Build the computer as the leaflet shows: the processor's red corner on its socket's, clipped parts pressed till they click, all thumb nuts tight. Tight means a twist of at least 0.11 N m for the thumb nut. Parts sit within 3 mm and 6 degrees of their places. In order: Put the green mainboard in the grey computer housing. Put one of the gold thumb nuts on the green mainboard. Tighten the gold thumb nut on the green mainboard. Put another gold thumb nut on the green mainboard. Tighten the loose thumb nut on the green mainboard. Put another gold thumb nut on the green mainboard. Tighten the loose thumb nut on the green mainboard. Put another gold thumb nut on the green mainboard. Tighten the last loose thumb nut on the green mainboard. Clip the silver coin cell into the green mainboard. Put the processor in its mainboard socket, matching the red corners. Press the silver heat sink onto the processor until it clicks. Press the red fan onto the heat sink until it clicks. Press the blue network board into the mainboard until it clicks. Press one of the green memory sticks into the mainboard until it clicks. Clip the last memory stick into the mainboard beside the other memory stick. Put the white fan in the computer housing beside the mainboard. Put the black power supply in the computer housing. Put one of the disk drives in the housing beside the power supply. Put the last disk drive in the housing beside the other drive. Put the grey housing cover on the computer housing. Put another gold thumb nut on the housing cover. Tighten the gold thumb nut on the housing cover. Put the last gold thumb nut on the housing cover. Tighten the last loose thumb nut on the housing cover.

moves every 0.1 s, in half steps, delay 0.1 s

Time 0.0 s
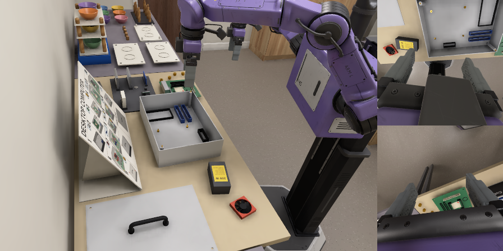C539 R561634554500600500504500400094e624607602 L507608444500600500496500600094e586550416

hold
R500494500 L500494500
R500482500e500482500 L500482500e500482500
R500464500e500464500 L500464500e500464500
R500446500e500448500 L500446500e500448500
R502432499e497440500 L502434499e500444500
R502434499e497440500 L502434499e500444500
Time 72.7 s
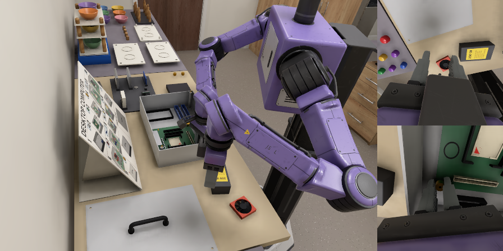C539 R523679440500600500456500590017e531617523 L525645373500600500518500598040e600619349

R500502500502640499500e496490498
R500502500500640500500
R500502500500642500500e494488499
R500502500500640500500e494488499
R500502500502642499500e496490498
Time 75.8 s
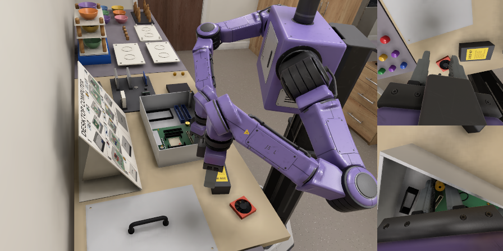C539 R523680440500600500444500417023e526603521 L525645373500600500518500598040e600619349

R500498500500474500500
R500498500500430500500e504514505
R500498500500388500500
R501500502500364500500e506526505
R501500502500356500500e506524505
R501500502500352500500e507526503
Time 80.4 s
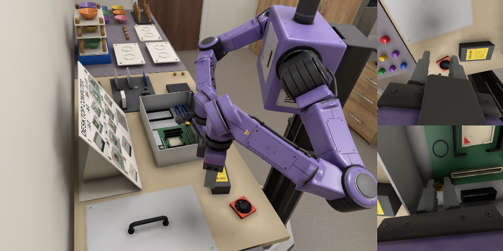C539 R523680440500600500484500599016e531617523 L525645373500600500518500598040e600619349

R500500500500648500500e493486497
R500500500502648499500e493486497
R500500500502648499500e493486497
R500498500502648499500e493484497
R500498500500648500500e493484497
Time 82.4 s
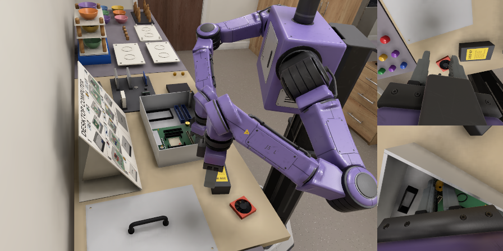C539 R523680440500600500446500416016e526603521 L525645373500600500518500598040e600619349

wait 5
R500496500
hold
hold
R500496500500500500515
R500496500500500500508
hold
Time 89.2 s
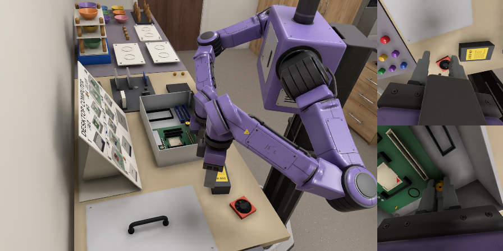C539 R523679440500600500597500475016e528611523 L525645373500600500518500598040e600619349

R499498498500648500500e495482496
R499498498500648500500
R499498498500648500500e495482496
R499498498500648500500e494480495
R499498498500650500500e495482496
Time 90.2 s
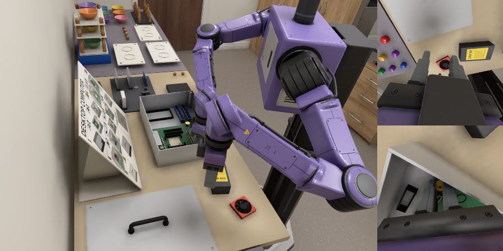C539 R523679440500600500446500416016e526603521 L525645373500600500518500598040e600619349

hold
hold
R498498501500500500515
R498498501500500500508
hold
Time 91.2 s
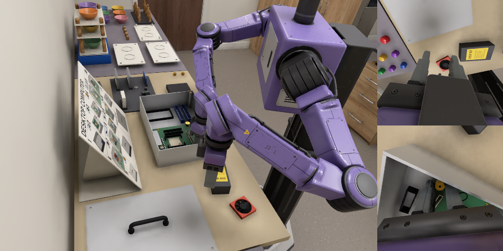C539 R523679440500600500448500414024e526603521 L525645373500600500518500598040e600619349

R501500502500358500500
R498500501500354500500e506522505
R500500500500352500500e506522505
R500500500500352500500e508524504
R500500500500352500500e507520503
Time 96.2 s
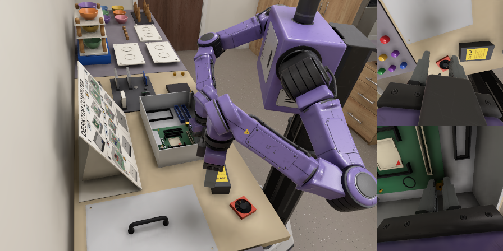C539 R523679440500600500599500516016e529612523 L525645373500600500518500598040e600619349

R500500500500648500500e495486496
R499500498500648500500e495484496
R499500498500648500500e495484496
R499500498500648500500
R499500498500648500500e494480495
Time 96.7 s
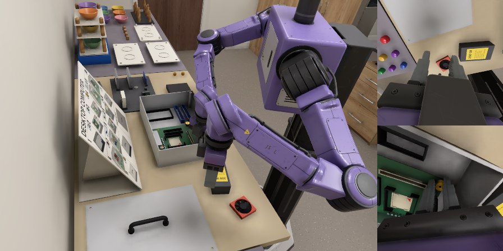C539 R523679440500600500563500423016e528609522 L525645373500600500518500598040e600619349

R499500498500648500500e493480497
R499500498500648500500e495484496
R499500498500648500500e495480496
R500500500500642500500
R500500500500602500500e496484498
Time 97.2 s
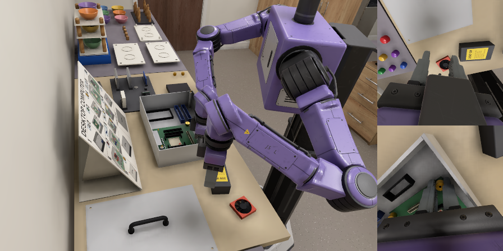C539 R523679440500600500466500406016e527605521 L525645373500600500518500598040e600619349

R500500500500558500500
hold
hold
hold
hold
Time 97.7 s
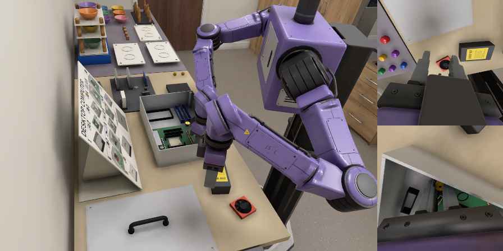C539 R523679440500600500443500418016e526604521 L525645373500600500518500598040e600619349

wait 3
R498502501
hold
hold
R498502501500500500514
R498502501500500500508
R500500500500492500500
R500498500500456500500e502510503
R502498499500416500500
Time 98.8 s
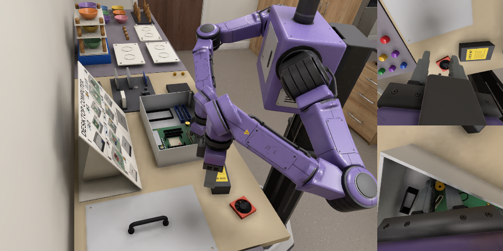C539 R523680440500600500445500417024e526604521 L525645373500600500518500598040e600619349

R501500502500382500500e505520504
R500500500500368500500
R500500500500364500500e506522505
R502500499500364500500
R500500500500364500500e506522505
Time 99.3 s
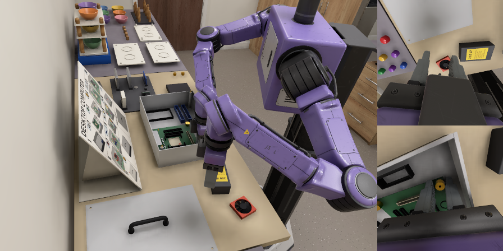C539 R523679440500600500533500406024e527607522 L525645373500600500518500598040e600619349

R500500500500364500500e507520503
R500500500500362500500e508522504
R501500502500362500500
R501500502500362500500e507516503
R500500500500364500500e507516503
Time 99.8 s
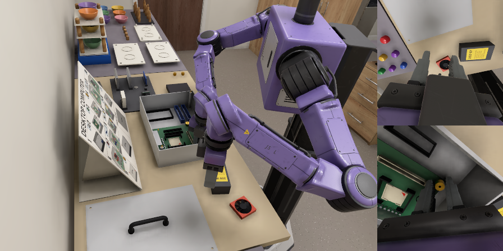C539 R523679440500600500596500473024e528611523 L525645373500600500518500598040e600619349

R500500500500364500500e508520504
R498502501500364500500
R498500501500364500500e507516503
R500500500500364500500
R500500500500362500500e507516503
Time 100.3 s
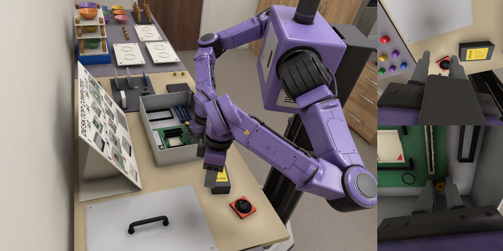C539 R523680440500600500577500564024e530614523 L525645373500600500518500598040e600619349

R500500500498362501500
R500500500498362501500e507516503
R500500500500364500500e507514503
R501500502500364500500e508516501
R500500500500364500500
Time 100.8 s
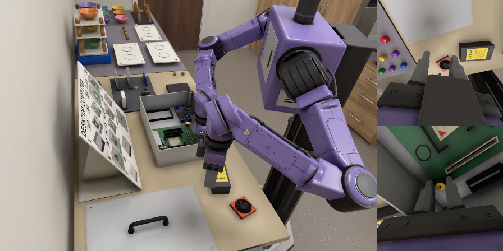C539 R523680440500600500491500600024e531617523 L525645373500600500518500598040e600619349

R500500500500362500500e506510501
R500500500500370500500
R500500500500406500500e506512501
R500498500500448500500
hold
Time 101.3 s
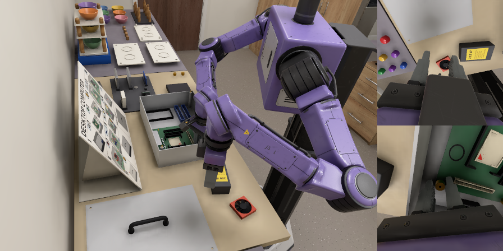C539 R523679440500600500424500565024e532618523 L525645373500600500518500598040e600619349

hold
hold
R500502500500500500476
hold
hold
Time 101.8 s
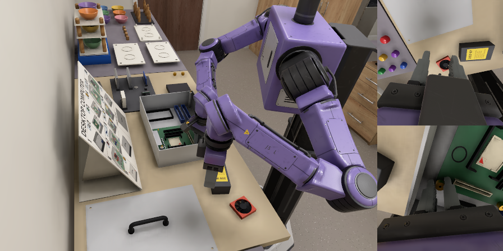C539 R523679440500600500422500563016e532619523 L525645373500600500518500598040e600619349

hold
R500500500500508500500
R500500500500546500500e500498503
R500500500500590500500
R500500500500624500500e497492502
R500500500500640500500
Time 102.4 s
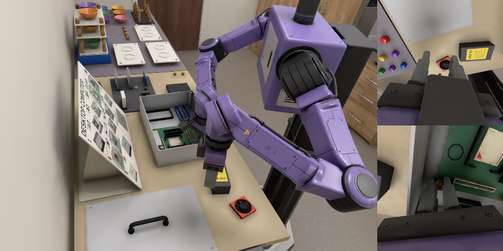C539 R523679440500600500443500582016e531617523 L525645373500600500518500598040e600619349

R500500500500644500500e497492502
R500500500500646500500e496490501
R500500500500646500500e496492501
R500500500500646500500e494488502
R500500500500646500500e493486500
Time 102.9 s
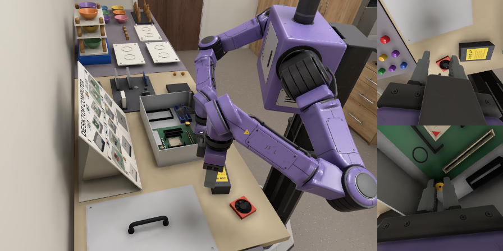C539 R523679440500600500540500592016e530615523 L525645373500600500518500598040e600619349

R500500500500646500500e494486499
R500500500500646500500e494486499
R500500500500646500500e493486497
R500500500500646500500e493484497
R500500500500646500500e493484497
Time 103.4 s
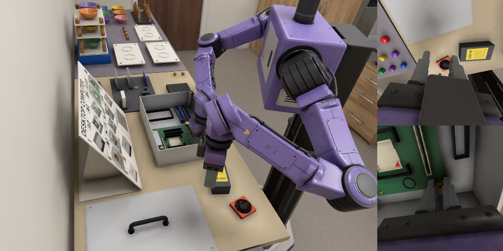C539 R523679440500600500599500513016e529612523 L525645373500600500518500598040e600619349

R500500500502646499500e495484496
R500500500502646499500e494484495
R500500500502646499500e494482495
R500500500500646500500e494482495
R500500500500646500500e494480495
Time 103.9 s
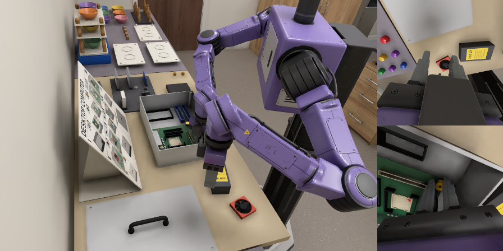C539 R523679440500600500563500422016e528609522 L525645373500600500518500598040e600619349

R500500500500640500500e494480495
R500500500500602500500
hold
hold
hold
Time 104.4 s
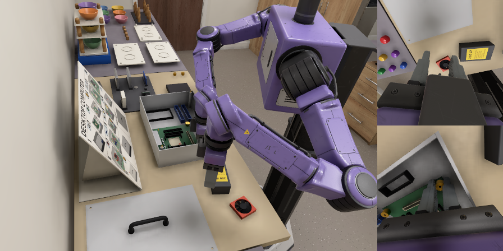C539 R523680440500600500494500400016e527606522 L525645373500600500518500598040e600619349

hold
hold
R500500500500502500515
R500500500502502499508
hold
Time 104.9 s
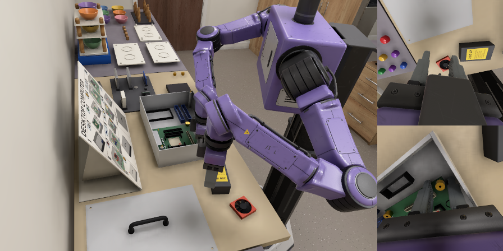C539 R523680440500600500492500400023e527606522 L525645373500600500518500598040e600619349

hold
hold
hold
R500478500
R500452503e493480510
R497418512498494501500e486462522
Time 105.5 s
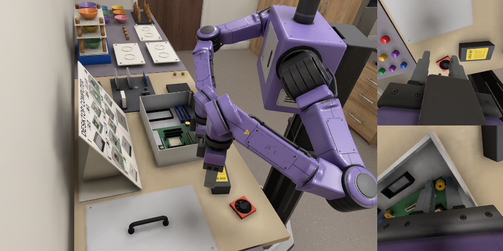C539 R523677440500600500492500400024e526604522 L525645373500600500518500598040e600619349

R493400532500484500512e483450542
R487404564500468500500e484450573
R482424597500454500500e490462599
R476452624500442500500e501482620
R472472639502436499500e513498631
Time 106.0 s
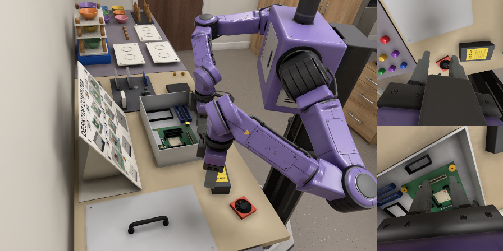C539 R521660453500600499514499401036e524596537 L525645373500600500518500598040e600619349

R473486643502428499500e527510636
R474492645502424499500e538514631
R473494643503418500500e549514632
R471496644503416500500e559514625
R471496644502414499500e567516617
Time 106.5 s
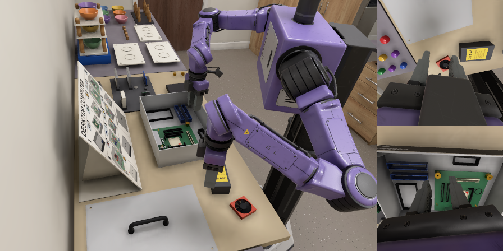C539 R515657479500600499558499418036e529598559 L525645373500600500518500598040e600619349

R472496646502412499500e575512611
R472496646502412499500e582506606
R474496645501412502500e585504594
R472494646501412502500e588502584
R473494643503414500500e587498575
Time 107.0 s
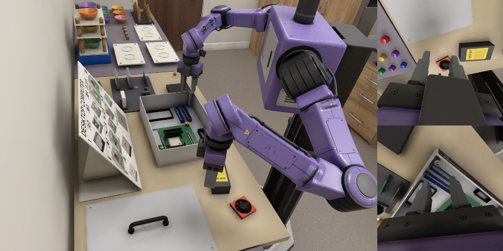C539 R509656510500600499596500472036e548601585 L525645373500600500518500598040e600619349

R471494644502416499500e584494565
R473496643502420499500e579490554
R471496644500424500500e576486546
R473494643500428500500e571484540
R472494639501434502500e562486531
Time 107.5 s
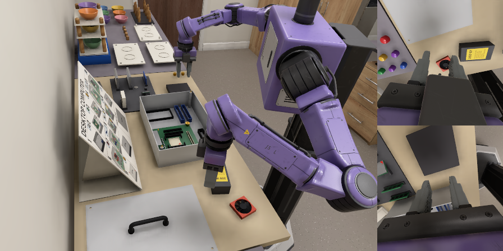C539 R503655539500600499596500528036e564599597 L525645373500600500518500598040e600619349

R475494632501442502500e552486524
R480496608501454502500e539492516
R485496582500468500500e528492512
R491498549
hold
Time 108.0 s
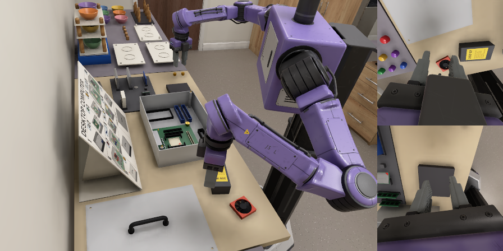C539 R499654561500600499583500556036e572597601 L525645373500600500518500598040e600619349

hold
hold
hold
B504500504
B516500517
B533501532
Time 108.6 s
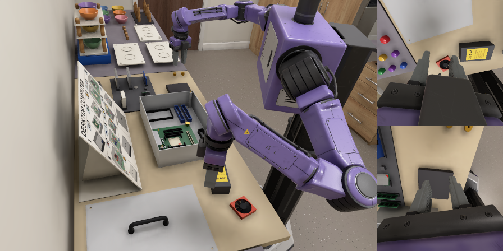C539 R497654560500600499582500557036e567597600 L525645373500600500517500599040e601619349

R490502497502498499500 L493504497 B546501542
B550501544
B546501542
R503498498 B534500532
B517500516
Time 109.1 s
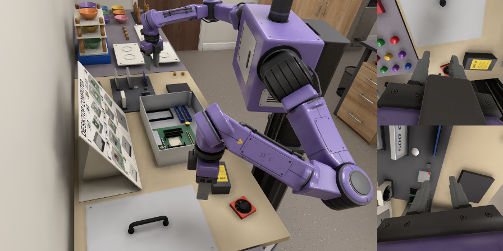C539 R460655543501600500572499570036e526597593 L518645362500600500502500600040e596619350

R511494502 B504500512
B499500525
R504498502 B499500545
B499500560
R495502494 B500500569
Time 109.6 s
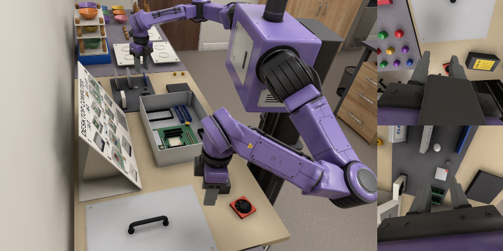C539 R454654532500600500565500576036e512597587 L527645357500600500493500600040e608619353

R499500496 B500500572
R502498499 B500500568
L504498502 B499500559
L501498502 B499500545
B500500528
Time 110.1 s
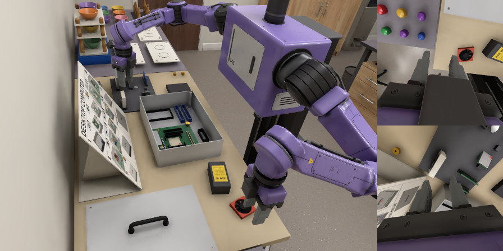C539 R443654500500600500546500589036e488597569 L554645347500600500470500595040e634619362

R500500503 L497500500
R499500506 L496500501
hold
hold
hold
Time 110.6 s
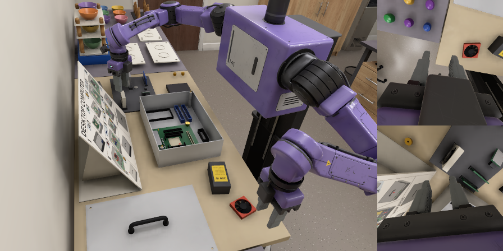C539 R442654497500600500543500590036e486597567 L558645346500600500467500594040e635619362

R502500499
L500500500
hold
hold
hold
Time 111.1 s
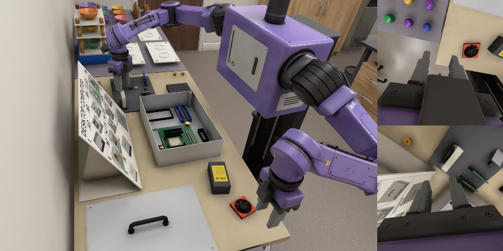C539 R442654497500600500543500590036e486597567 L558645346500600500467500594040e635619362

hold
R486508515500492500500
R470518534500482500500
R447530560500464500500
R430540580500446500500
R418548594500430500500
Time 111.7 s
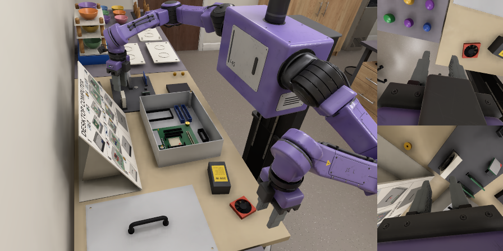C539 R437657502500600500532500595036e488597569 L558645346500600500467500594040e635619362

R414550599498422501500e507518503
R414552599498424501500
R419552593498430501500
R435548577501446502500
R452540557501464502500
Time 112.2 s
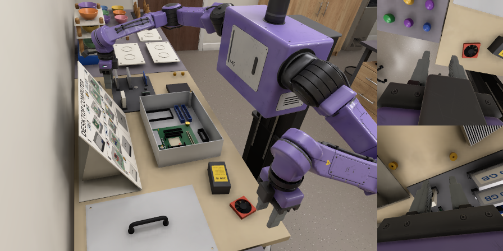C539 R420667521501600500482501598036e488600568 L558645346500600500467500594040e635619362

R473526532
R488514514501492502500
hold
hold
hold
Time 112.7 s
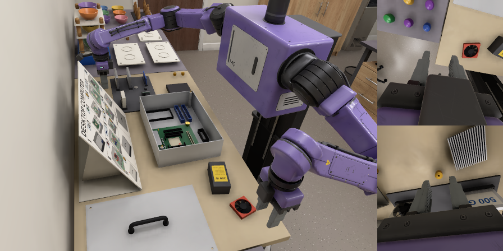C539 R415672527501600500470500596036e487601567 L558645346500600500467500594040e635619362

R499524498
R498546497
R499558496
R498552497498500501500
R500542500
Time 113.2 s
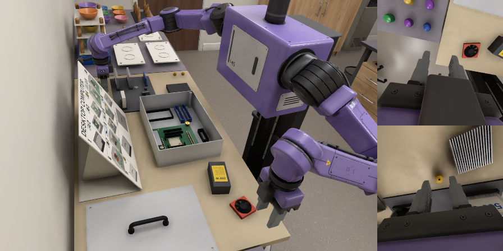C539 R415678526501600500470500596036e486604565 L558645346500600500467500594040e635619362

R500534500
hold
R500510500
hold
hold
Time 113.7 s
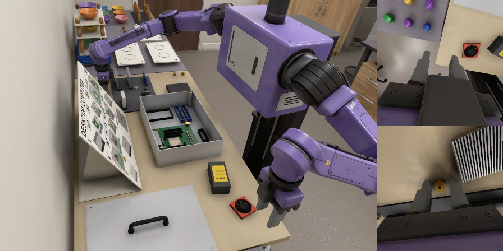C539 R415684526500600500470500595036e486605564 L558645346500600500467500594040e635619362

hold
R500500500500500500464
hold
hold
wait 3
R500478500e504498505
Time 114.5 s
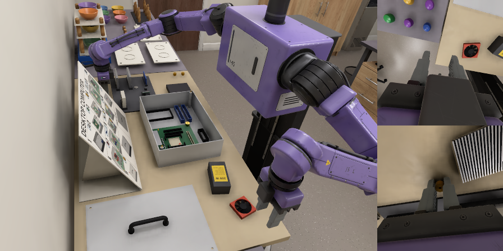C539 R415684526500600500470500595016e486605564 L558645346500600500467500594040e635619362

R500456500e505490511
R500440500e505484514
R500440500e504482512
R500456500
hold
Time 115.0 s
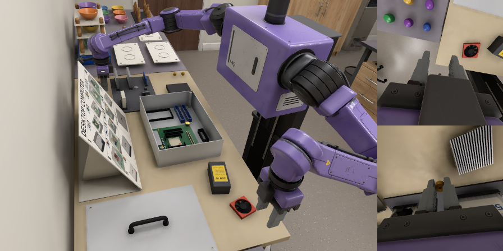C539 R415675526500600500470500595016e487603566 L558645346500600500467500594040e635619362

hold
hold
hold
R503480498
R509458491500498500500
R525432477500490500500
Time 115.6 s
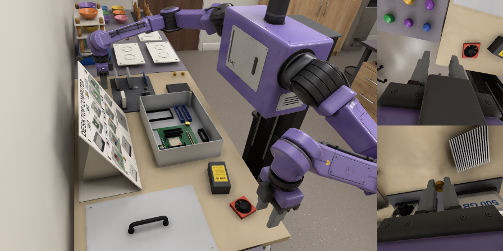C539 R415672526500600500470500595016e487601567 L558645346500600500467500594040e635619362

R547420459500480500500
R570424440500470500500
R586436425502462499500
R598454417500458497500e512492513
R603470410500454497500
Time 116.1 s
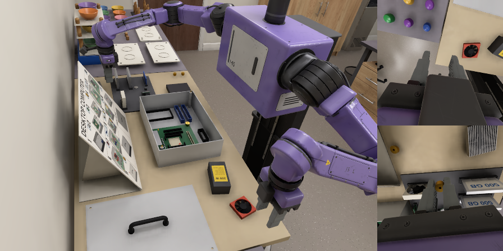C539 R426658516499600500455499589016e490596571 L558645346500600500467500594040e635619362

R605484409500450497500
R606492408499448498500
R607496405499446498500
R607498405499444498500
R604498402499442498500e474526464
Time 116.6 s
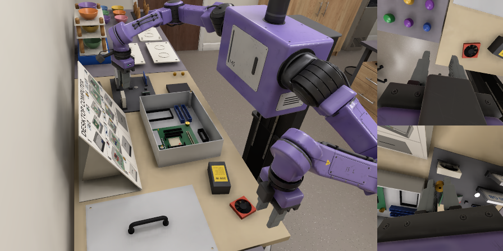C539 R447655498499600500427499568017e489597570 L558645346500600500467500594040e635619362

R600500400499440498500e468534452
R594500395499440498500e460538438
R589500391500442500500e455538424
R583500386500442500500e450536408
R579500384500444500500e452536396
